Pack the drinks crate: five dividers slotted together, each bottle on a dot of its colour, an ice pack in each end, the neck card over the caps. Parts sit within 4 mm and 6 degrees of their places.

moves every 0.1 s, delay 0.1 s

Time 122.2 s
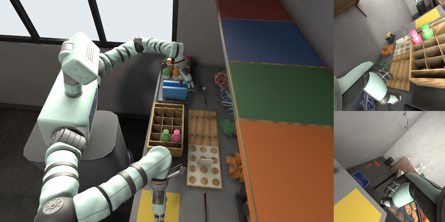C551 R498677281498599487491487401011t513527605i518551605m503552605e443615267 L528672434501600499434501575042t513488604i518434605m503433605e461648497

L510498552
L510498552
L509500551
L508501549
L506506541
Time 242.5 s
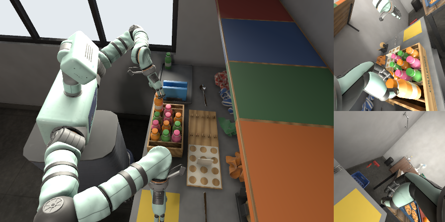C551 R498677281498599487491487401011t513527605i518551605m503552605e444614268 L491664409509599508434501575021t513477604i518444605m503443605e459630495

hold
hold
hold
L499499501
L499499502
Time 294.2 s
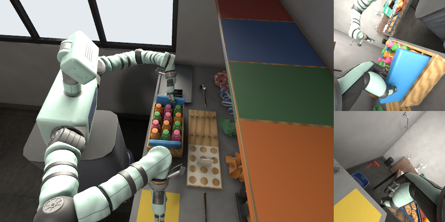C551 R498677281498599487491487401011t513527605i518551605m503552605e444614268 L512682419530595490508508599014t511470604i517444605m503443605e459668497

L497499500499500504500
L498497501498501506500
L498496501497501508500
L498496501497501509500
L498495501497501509500
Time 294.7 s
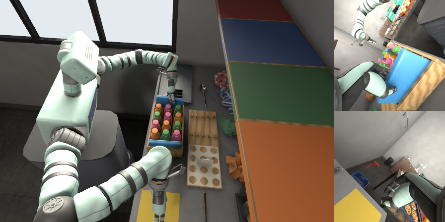C551 R498677281498599487491487401011t513527605i518551605m503552605e444614268 L511683419519597486508513599014t511470604i517444605m503443605e459668496

L498495501497501509500
L498495501497501509500
L498496501497501509500
L498496500496501509500
L498496500497501508500
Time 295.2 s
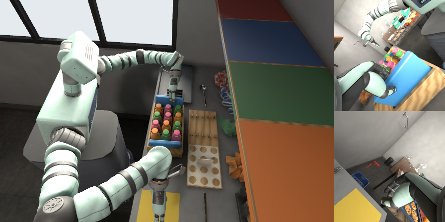C551 R498677281498599487491487401011t513527605i518551605m503552605e444614267 L510681419502598480507520598014t510470604i517444605m503443606e461666494

L498496500498501507500
L499497500500501504500
L499499499501500502500
L499499500501500501500
L499499501501500500500
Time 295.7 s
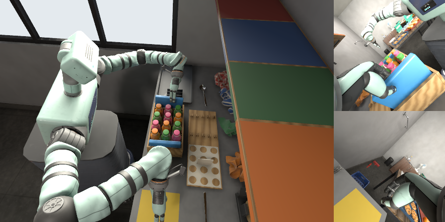C551 R498677281498599487491487401011t513527605i518551605m503552605e444614267 L510681419493597479506522597014t510470603i517443605m503443606e463666493

hold
hold
L499498500501500498500
L499498500502500496500
L498500500501500496500
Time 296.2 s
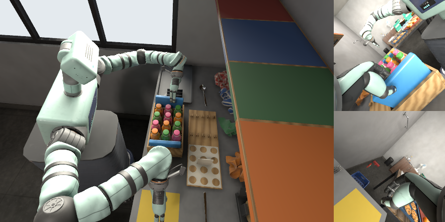C551 R498677281498599487491487401011t513527605i518551605m503552605e444614267 L510681419496598481506520598014t510470603i517443605m503443606e463665493

L498502500501500497500
L499504500
L499505500
L499506500
L499505500
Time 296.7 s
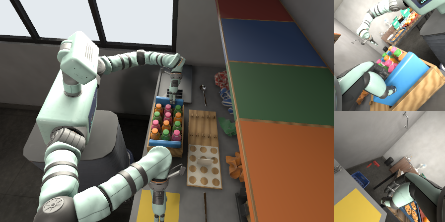C551 R498677281498599487491487401011t513527605i518551605m503552605e444614267 L510685419500598482507518598014t510470603i517443605m503443606e462667493

L499503500
L498501501
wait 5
L499497500
hold
hold
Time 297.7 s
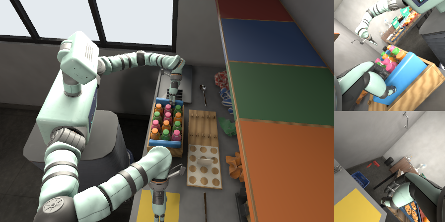C551 R498677281498599487491487401011t513527605i518551605m503552605e444614267 L510687419500598482507518598014t510470603i517443605m503443606e461668493

L499499500
L499501500499499500500
L499504500
L498505501499500501500
L498505501499500501500
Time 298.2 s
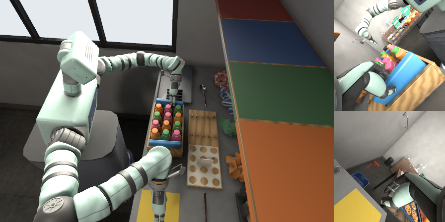C551 R498677281498599487491487401011t513527605i518551605m503552605e444614267 L510689419500598481506519598014t510470603i517443605m503443606e461670493

L499504500
L499503500499500500500
L498502500
L499501500
L499500500
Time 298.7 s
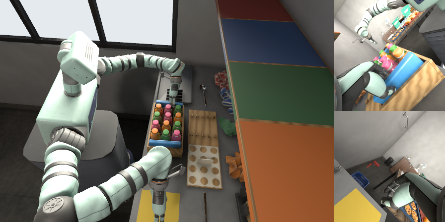C551 R498677281498599487491487401011t513527605i518551605m503552605e444614267 L510692419499598480506520598014t510470603i517443605m503443606e460672493

hold
hold
hold
L499499501t502485494i500509497m500506498
Lt499500500i500501500m500501500
Lt500501500i500499500m500499500
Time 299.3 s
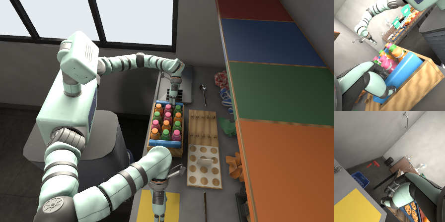C551 R498677281498599487491487401011t513527605i518551605m503552605e444614268 L510692419499598480506520598015t510470603i517443605m503443606e460672493

Lt500502500i500498500m500498500
Lt500501500i500498500m500498500
Lt500502500i500497500m500497500
Lt500503500i500497500m500497500
hold
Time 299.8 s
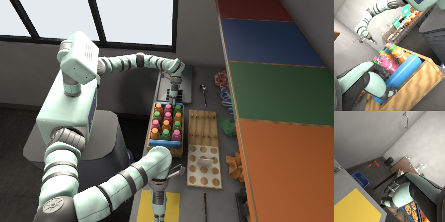C551 R498677281498599487491487401011t513527605i518551605m503552605e444614268 L510692419499598480506520598021t510473604i517439606m503439606e460672493

hold
Li500501500m500501500
Li500503500m500502500
L499498501i500504500
hold
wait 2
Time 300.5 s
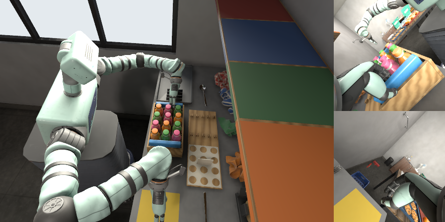C551 R498677281498599487491487401011t513527605i518551605m503552605e444614268 L510692419499598480506520598022t510475604i517441606m503439606e460672493

hold
R502498504t500495500i500506500m500505501 L499497500
R507499510t500491500i500510500m500509501 L499495501
R515500517 L499493501
R522501524m500505500 L499490501
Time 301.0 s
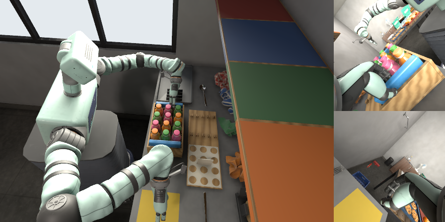C551 R499677283498599487491486401019t512524605i518555605m503555605e446613269 L510691419499598480506520598022t510475604i517441606m503440606e460672494

R525503530499500500500 L499487502
R526503532 L499484502
R526502533500500499500 L499479503
R525502534 L499476505t501504501m500501500
R524502533500500499500 L500477508501497500500t502504501
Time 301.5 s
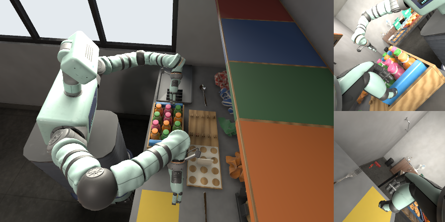C551 R514679299498599485490485402029t512519605i518561605m503560605e464611285 L510684420499598480506520598022t510475604i517442606m503440606e461667494

R525502532 L501481513501495501500i501500500m500501500
R526501532500500499500 L503487518502491501500t502502500m500501499
R527501532 L506493523503487501500
R527502531499500499500 L507496526503485501500t501501500
R526502531 L507498527504485501500
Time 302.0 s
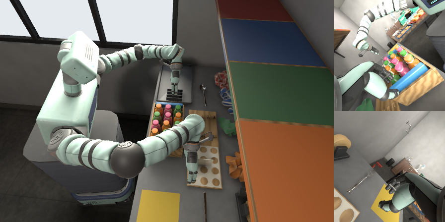C551 R528681318498599485490484402030t512518605i518561605m503560605e478614304 L512676429500599483492517598025t512479604i518442606m503441605e458661499

R525502531 L506499528504484501500
R525503529500500499500 L506499528504484501500
R524505528 L506498528504484501500
R523507526499500499500 L507498527504484501500
R516511518 L508498526504484501500
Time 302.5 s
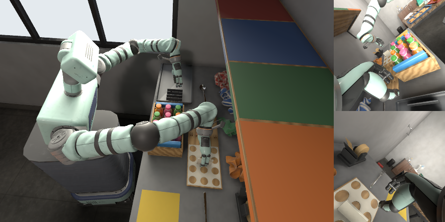C551 R543684335497599484489483402030t512518605i518561605m503560605e486623327 L516676445502600490462510592026t513480605i518442606m503441605e450656506

R508515509 L507498526504484501500
R503518503 L506497524504485501500
R500520500 L505498522504487501500
R499519498 L503498517503490501500
R499516498 L502498511502494500500
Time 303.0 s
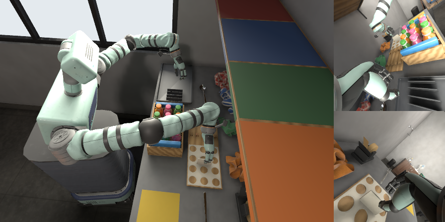C551 R548694341498598483489482402030t512518605i518561605m503560605e488634337 L521676460501600498437502578026t513480605i518442606m503441605e444652510

R499513499 L501498504501497500500
R498510499
R497507498
R498503498
hold
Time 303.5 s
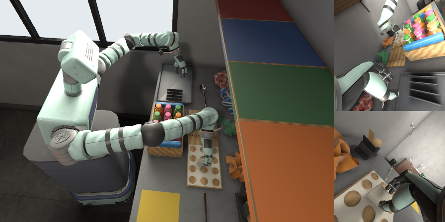C551 R548702341498598483489482402030t512518605i518561605m503560605e489639337 L521676463500600499432501574026t513480605i518442606m503441605e444651511

R498499499
hold
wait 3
R497498498
R497498497 L499498498
hold
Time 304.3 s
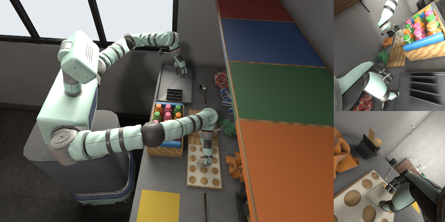C551 R548702341498598483489483402030t512518605i518561605m503560605e489639337 L521676463500600499432501574026t513480605i518442606m503441605e444651511

hold
hold
R498499500t500506500i500495500m500494500
R498498502
Rt500506500i500495500
Rt500505500i500495500m500494500
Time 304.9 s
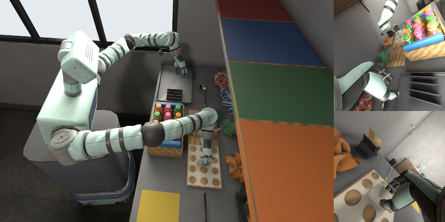C551 R548702342498598483489482402020t513524605i518556605m503555606e489639337 L522676463500600499432501574026t513480605i518442606m503441605e444651510

Rt500505500i500495500m500494500
Rt500505500i500495500m500494500
Rt500505500i500495500m500494500
Rt500505500i500495500m500494500
Rt500505500i500495500m500494500
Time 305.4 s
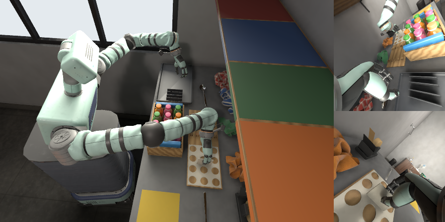C551 R548702342498598483489483402007t513530605i518550605m503548606e489639337 L522676463500600499432501574026t513480605i518442606m503441605e444651510

Rt500505500i500494500m500495500
Rt500501500i500494500m500499499
Rt501507498i500496499m501496498
Rt502519492i499490495m501492495
R498497499t504529485i498484490m501488494
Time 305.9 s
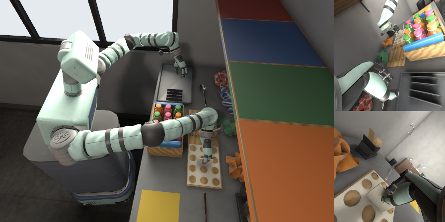C551 R548702342498598483489483402001t513532605i518545606m503545606e489639337 L521676463500600499432501574026t513480605i518442606m503441605e444651510

R498494499t504531483i498482489m501488493
R498489499i498481489m501487493
R498483499t503529484i497481490
R498476498
R498471498e498489500
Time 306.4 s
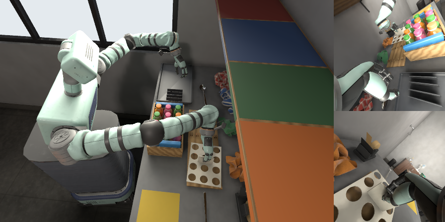C551 R548696342498598483489483402000t513534604i518545605m503544606e489636337 L522676463500600499432501574026t513480605i518442606m503441605e444651510

R497468499
R497467499
R498467498
R497468498
R496468500
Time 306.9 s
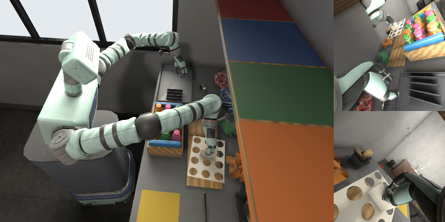C551 R548679342498598483489483402000t513534604i517545605m504544606e486626337 L522675463500600499432501574026t513480605i518442606m503441605e444651511

R495470503
R491477508
R485485513
R479492519
R476496523
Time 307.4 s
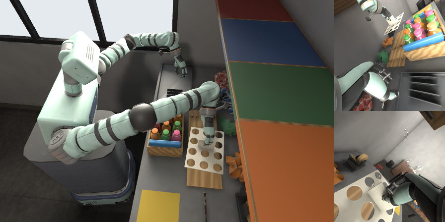C551 R542667348499598483489482402000t514534604i517545605m504544606e482616340 L522676463500600499432501574026t513480605i518442606m503441605e444651510

R474498525
R473499526501499501500
R473499526e497496507
R472499526
R473499526
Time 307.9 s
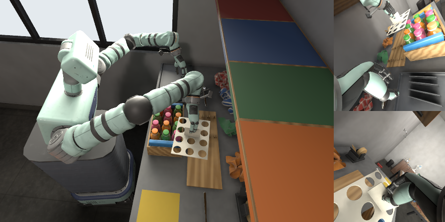C551 R529666362499599483490483402000t514534604i517545605m504544606e479611342 L522675463500600499432501574026t513480605i518442606m503441605e444651510

R475499526500500500500
R475499525
R474499525
R474498524e490495521
R474499524
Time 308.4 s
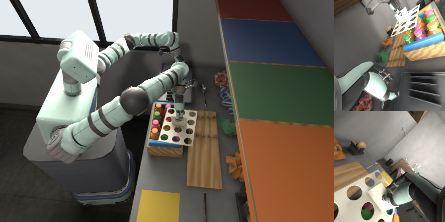C551 R515667376499598482491482402000t514534604i517545605m504544606e476608349 L522676463500600499432501574026t513480605i518442606m503441605e444651510

R478499521
R481500518
R485501514500499501500
R489500509
R492500506t502528485e496500509
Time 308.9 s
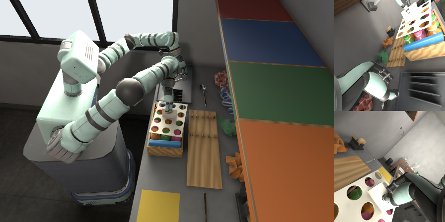C551 R505667387499598482492482402000t514534604i517545605m504544606e471606357 L522676463500600499432501574026t513480605i518442606m503441605e444651510

R494500503
R497499501
R499499499501500500500
hold
hold
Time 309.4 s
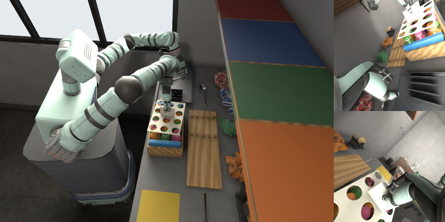C551 R503668389498599483491483402000t514534604i517545605m504544606e470606359 L522676463500600499432501574026t513480605i518442606m503441605e444650510

hold
R498498499
hold
hold
hold
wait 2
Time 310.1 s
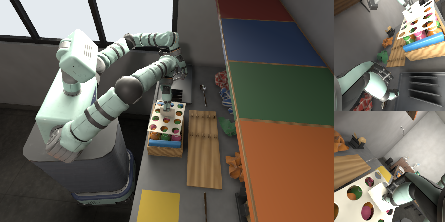C551 R503668389498599483491483402000t514534604i517545605m504544606e470606359 L522676463500600499432501574026t513480605i518442606m503441605e444650510

hold
hold
hold
hold
Rt501528485
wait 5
R499499498500499500500
R499499498501498501500
R499500497502497501500
R499500497502495502500
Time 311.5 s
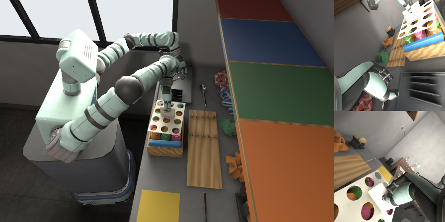C551 R503668389498599483493483402000t513534604i517545605m504544606e470606358 L522676463500600499432501574026t513480605i518442606m503441605e444650510

R499500497502495502500
R499500497502495502500
R499500498502496502500
R499500498501497501500
R499501498
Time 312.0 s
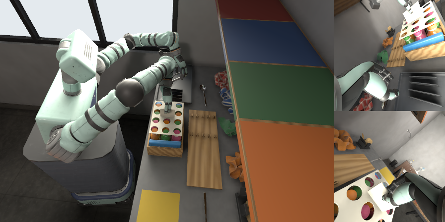C551 R503668388496599487502487401000t513534604i517545605m504544606e472605355 L522676463500600499432501574026t513480605i518442606m503441605e444650510

R499501498
hold
R499499499
R499499499
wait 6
R499500498
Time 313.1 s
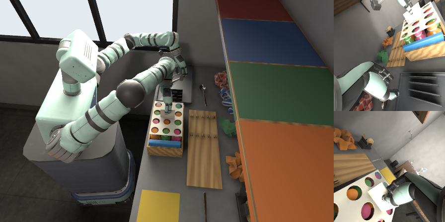C551 R503669388496599487504487401000t513534604i517545605m504544606e472606354 L522676463500600499432501574026t513480605i518442606m503441605e444650510

hold
R499500499501500500500
R498501500
R498502500
R499502499
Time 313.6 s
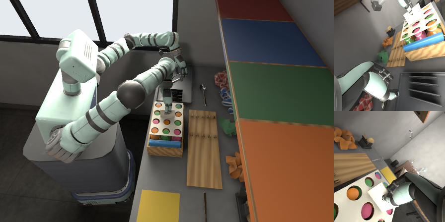C551 R503670388496599487504488401000t513534604i517545605m504544606e473606354 L522676463500600499432501574026t513480605i518442606m503441605e444650510

R499501499
R499501499
R499501499t500528485m501488494
R499501499
R499501499
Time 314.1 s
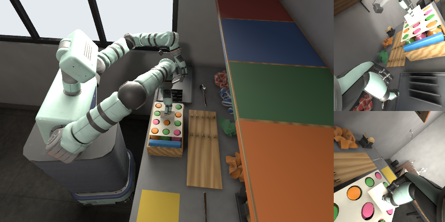C551 R503672388495599487504487401000t512534604i517545605m501543606e474608354 L522676463500600499432501574026t513480605i518442606m503441605e444650510

R499501498m503490494
hold
hold
hold
R498499499
R499501499
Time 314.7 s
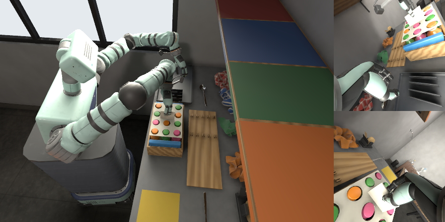C551 R503673388495599487504488401000t512534604i517545605m501544606e474608354 L522676463500600499432501574026t513480605i518442606m503441605e444650510

R499503499
R499504499
R498503499
R498503499
R499503499
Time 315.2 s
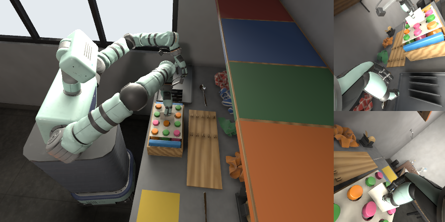C551 R503675388495599487504487401000t512534604i517545605m501544606e475609354 L522676463500600499432501574026t513480605i518442606m503441605e444650510

R499502499
R498502499
R498502499
R498502499t500528485i499480489m503488494
R498502499
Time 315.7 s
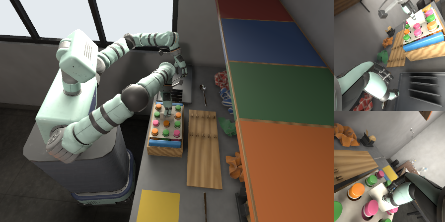C551 R503677388496599487504488401000t512534604i517545605m501544606e475611354 L522676463500600499432501574026t513480605i518442606m503441605e444650510

R499502499
R499502499
R499501498
R499501499m497487492
hold
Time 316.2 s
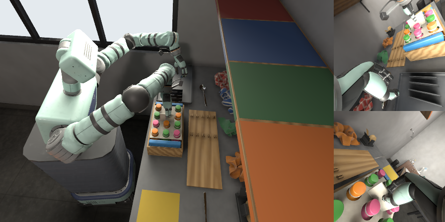C551 R503679388495599487503487401000t513534604i517545605m507544606e476612354 L521675463500600499432501574026t513480605i518442606m503441605e444650510

hold
hold
R498500498
R498501498
R499501499
R499501499
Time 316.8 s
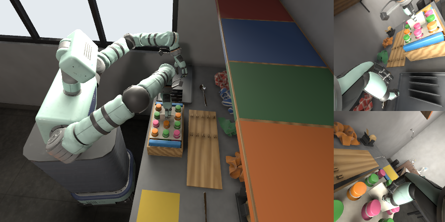C551 R503679388496599487503488401000t513534604i517545605m505544606e476612354 L521675463500600499432501574026t513480605i518442606m503441605e444650510

R499502499
R499502498
Rt501528485m499487493
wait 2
Rt500515494i500490496m499493497
R499501499t499500500i500499500m500499500
R499500499t500499500i500501500m500501500
Rt500499500i499501500m501502500
R499499499t500499499i499502499m501502499
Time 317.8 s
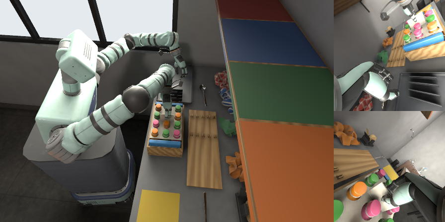C551 R503679388495599487504488401001t513532605i518546606m505545606e476612354 L521676463500600499432501574026t513480605i518442606m503441605e444650510

Rt500498499i500503499m501503499
Rt500492500i500509500m500508499
R499498498t500491500i500510500m500508500
Rt500494501i500506501m498506500
Rt500498500i500501500
